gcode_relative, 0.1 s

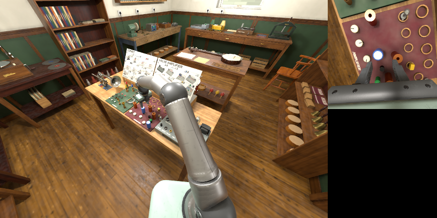R 628 358 123, 11 10 -99, 75 -66 1, 47. Head 5 46. Camera 13 156 718, 70 6 -72, 8 -100 0

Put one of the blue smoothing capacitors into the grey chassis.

G91 G1 X1.6 Y5.2 Z-4.7 A-0.1 B0.3 C2.7 S47.0
